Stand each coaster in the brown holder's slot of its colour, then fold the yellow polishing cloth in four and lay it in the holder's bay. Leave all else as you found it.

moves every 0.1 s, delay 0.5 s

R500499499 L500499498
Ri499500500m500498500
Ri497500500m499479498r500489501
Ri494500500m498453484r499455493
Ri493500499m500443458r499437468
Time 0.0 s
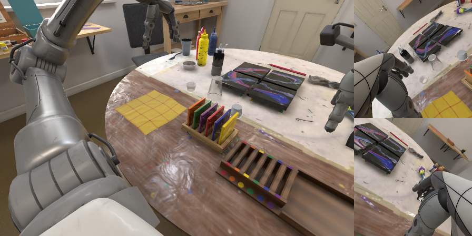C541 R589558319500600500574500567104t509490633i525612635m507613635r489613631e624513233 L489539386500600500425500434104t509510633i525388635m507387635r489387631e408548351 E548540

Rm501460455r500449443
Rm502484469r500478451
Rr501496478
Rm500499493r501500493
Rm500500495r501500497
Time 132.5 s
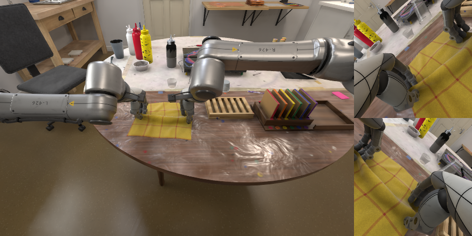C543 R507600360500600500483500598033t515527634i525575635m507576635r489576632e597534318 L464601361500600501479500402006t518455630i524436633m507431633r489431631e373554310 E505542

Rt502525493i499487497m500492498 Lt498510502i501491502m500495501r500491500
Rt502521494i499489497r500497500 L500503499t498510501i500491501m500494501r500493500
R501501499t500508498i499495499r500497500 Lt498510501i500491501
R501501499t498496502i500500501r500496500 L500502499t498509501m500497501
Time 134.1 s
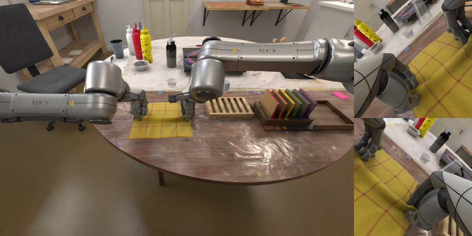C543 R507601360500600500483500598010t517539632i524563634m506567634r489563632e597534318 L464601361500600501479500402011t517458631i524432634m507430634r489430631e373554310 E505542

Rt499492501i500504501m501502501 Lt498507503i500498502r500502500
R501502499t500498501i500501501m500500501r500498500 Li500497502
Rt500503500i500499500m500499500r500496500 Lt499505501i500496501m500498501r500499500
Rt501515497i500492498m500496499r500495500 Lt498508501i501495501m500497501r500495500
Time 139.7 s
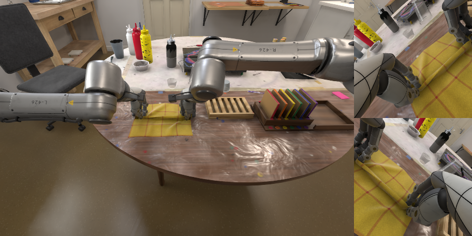C543 R508600360500600500483500598000t518547632i528558635m506558634r489555632e597534317 L464600361500600500480500402000t519451632i528441635m506442634r489445631e373554310 E505542

R500486499t503528485 L501486499t503474486
R501485499t503528485 L501486499t503474486
R501485499t503528485 L501485498t503474486
R501486499t503528485 L501485498t503474486
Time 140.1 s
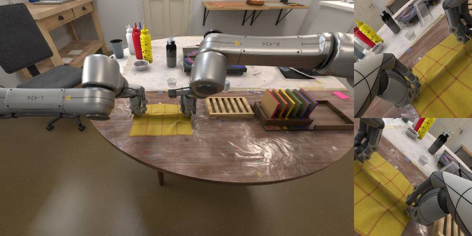C543 R508596359500600500483500598000t518547632i528558635m506558634r489555632e597532317 L464597361500600500480500402000t519451632i528441635m506442634r489445631e373552310 E505542

R500486499t503528485 L501486499t503474486
R500486499t503528485 L501486499t503474486
R501486499t503528485 L501485499t503474486
R502486499t503528485 L501485499t503474486
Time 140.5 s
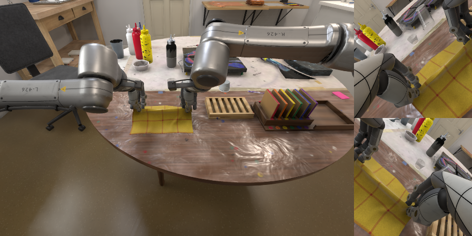C543 R508591359500600500483500599000t518547632i528558635m506558634r489555632e597529316 L464591360500600500480500402000t519451632i528441635m506442634r489445631e373549310 E505542

R501485500t503528485 L501485499t503474486
R500485500t503528485 L500485499t503474486
R500486499t503528485 L500485499t503474486
R501487499t503528485 L500487499t503474486
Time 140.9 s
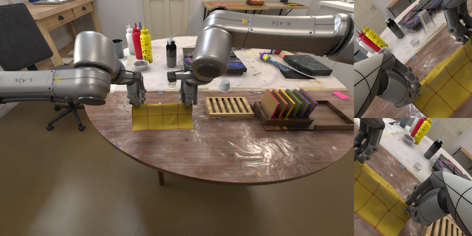C543 R508585359500600500483500598000t518547632i528558635m506558634r489555632e597526315 L464585360500600500480500402000t519451632i528441635m506442634r489445631e373545310 E505542

R501488499t503528485 L501488499t503474486e501491500
R501490499t503528485 L501490499t503474486
R501492499t503528485 L500491500t503474486
R500495499t503528485 L500494500t503474486m500509496
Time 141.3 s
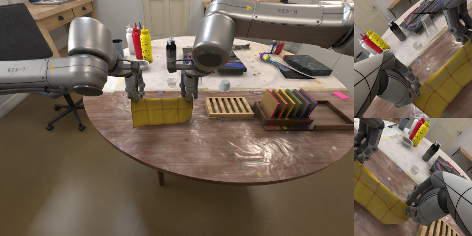C543 R508579360500600500483500598000t518547632i528558635m506558634r489555632e597523314 L464579360500600500480500402000t519451632i528441635m506442634r489445631e373542310 E505542

R500497499t503528485 Lt503474486
Rt503528485 Lt503474486
Rt503528485 Lt503474487
Rt503528485 Lt503474487
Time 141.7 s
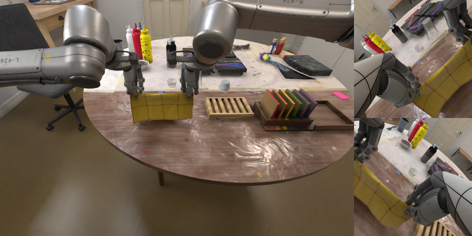C543 R508575360500600500483500598000t518547632i528558635m506558634r489555632e597521313 L464575360500600500479500402000t519451632i528441635m506442634r489445631e374538310 E505542

Rt503528485 Lt503474486
Rt503528485 Lt503474486i493518492
Rt503528485 Lt503474486r500501500
Rt503528485 Lt503474486
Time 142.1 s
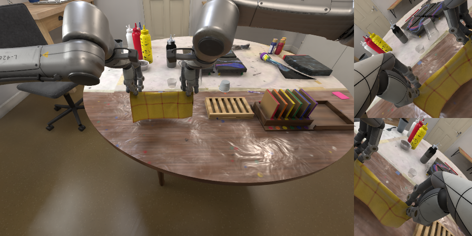C543 R508574360500600500483500598000t518547632i528558635m506558634r489555632e597520313 L464574360500600500480500402000t519451632i528441635m506442634r489445631e374538310 E505542

Rt503528485 Lt503473486i498522491
Rt503528485 Lt503473486i500523490
Rt503528485 Lt503474486
Rt503528485 Lt503474486i493520491m500510496
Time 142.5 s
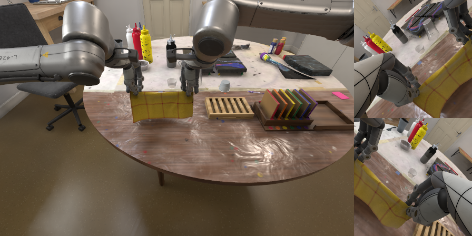C543 R508574360500600500483500598000t518547632i528558635m506558634r489555632e597520313 L464574360500600500479500402000t519450632i525439635m506442635r489445631e374538310 E505542

Rt503528485 Lt503474486i490516493m500510495
Rt503528485 Lt503475486i492519492
Rt503528485 Lt503474486i496523490r500501500
Rt503528485 Lt503474486
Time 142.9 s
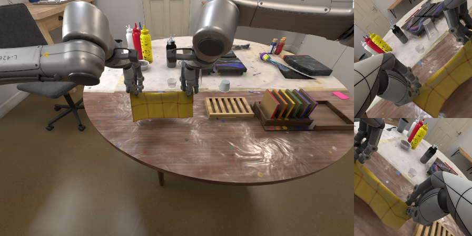C543 R508574360500600500483500598000t518547632i528558635m506558634r489555632e597520313 L464574360500600500479500402000t519449632i530442635m506442635r489446631e374538310 E505542

Rt503528485 Lt503474486
Rt503528485 Lt503474486m500510495
Rt503528485 Lt503474486
Rt503528485 Lt503474486
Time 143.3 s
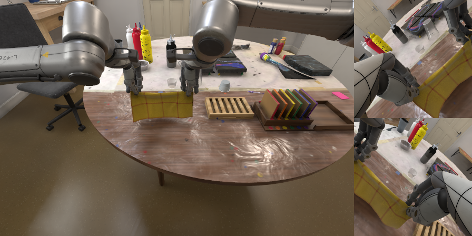C543 R508574360500600500483500598000t518547632i528558635m506558634r489555632e597520313 L464574360500600500479500402000t519449632i522437637m505442635r489446631e374538310 E505542

Rt503528485 Lt503474486
Rt503528485 Lt503474486
Rt503528485 Lt503474486
Rt503528485 Lt503474486
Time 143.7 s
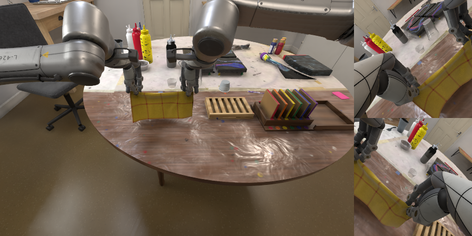C543 R508574360500600500483500598000t518547632i528558635m506558634r489555632e597520313 L464574360500600500479500402000t519449632i525437637m505442635r489447631e374538310 E505542

Rt503528485 Lt503474486
Rt503528485 Lt503474486i496525489
Rt503528485 Lt503474486
Rt503528485 Lt503474486
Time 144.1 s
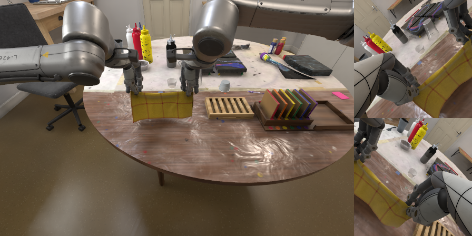C543 R508574360500600500483500598000t518547632i528558635m506558634r489555632e597520313 L464574360500600500480500402000t519448632i525437637m505442635r489447631e374538310 E505542

Rt503528485 Lt503475486
Rt503528485 Lt503475486
Rt503528485 Lt503475486
Rt503528485 Lt503475486
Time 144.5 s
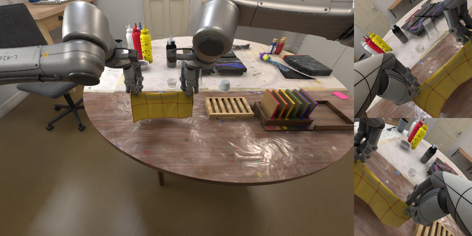C543 R508574360500600500483500598000t518547632i528558635m506558634r489555632e597520313 L464574360500600500479500402000t519448632i526437637m505442635r489447631e374538310 E505542

R500500499t503528485 L500500500t503475486
R500501500499500500500t503528485 L500501501499500500500t503475486
R500502502t503528485 L501502502t503475486
R501502503499500500500t503528485 L501502502499500500500t503475486
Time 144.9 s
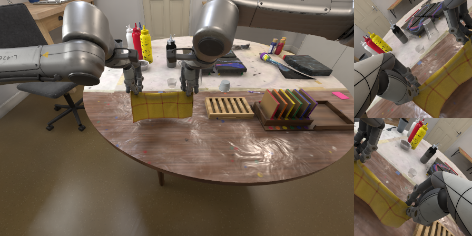C543 R508574360500600500483500598000t518547632i528558635m506558634r489555632e597520313 L464574360500600500479500402000t519448632i526437637m505442635r489447631e374538310 E505542

R501503503498500500500t503528485 L501503503498500500500t503475486
R501504504t503528485 L501503505t503475486
R501505505498500501500t503528485 L501504506498500500500t503475486
R501505506497500501500t503528485 L501505506497500500500t503475486
R501505507497500500500t503528485 L500505507497500500500t503475486
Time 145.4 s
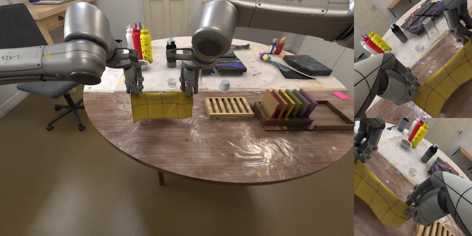C543 R507575360500600499483501599000t518547632i528558635m506558634r489555632e597520314 L464575361500600499480499402000t519448632i526437637m505442635r489447631e374538310 E505542

R501506509497500500500t503528485 L500505508497500500500t503475486
R500507509497500500500t503528485 L500506509497500500500t503475486
R501507510497500500500t503528485 L501506509497500500500t503475486
R501506510497500500500t503528485 L501506509497500500500t503475486
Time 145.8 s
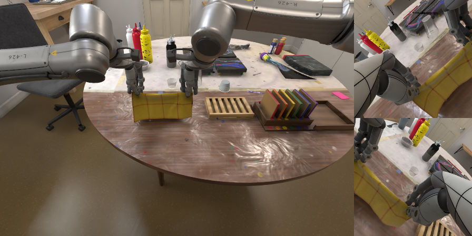C543 R508577362500600496483504598000t518547632i528558635m506558634r489555632e596522314 L464577364500600496480496402000t519448632i526437637m505442635r489447631e375539311 E505542

R501506510497500500500t503528485 L500506510497500500500t503475486
R501506510497500500500t503528485 L499506510497500501500t503475486
R501506510497500501500t503528485 L500506510497500501500t503475486
R501506510496500501500t503528485 L501506510497500500500t503475486
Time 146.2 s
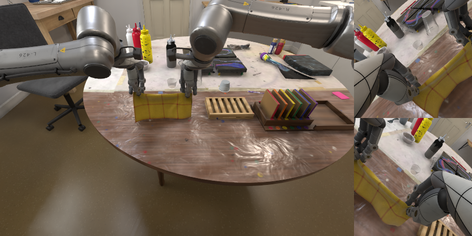C543 R507580366500600491483509598000t518547632i528558635m506558634r489555632e595525316 L464580367500600490479491403000t519448632i526437637m505442635r489447631e377540312 E505542

R501506510496500500500t503528485 L501507510497500500500t503475486
R501506510497500500500t503528485 L500507509497500500500t503475486
R501506509497500500500t503528485 L500506509496500500500t503475486
R500506508497500500500t503528485 L501506509496500500500t503475486
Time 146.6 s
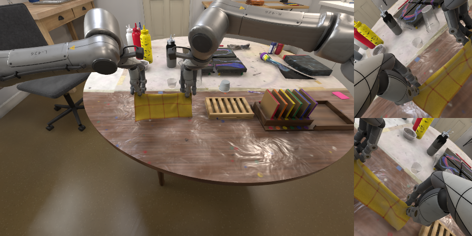C543 R508583371500599486483514597000t518547632i528558635m506558634r489555632e593528318 L464583371499599485479486403000t519448632i526437637m505442635r489447631e379542315 E505542

R500506508497500500500t503528485 L501506509497500500500t503475486
R502507509497500500500t503528485 L501507509497500500500t503475486
R502508510497500500500t503528485 L501507510497500500500t503475486
R501508509497500500500t503528485 L501507510497500500500t503475486
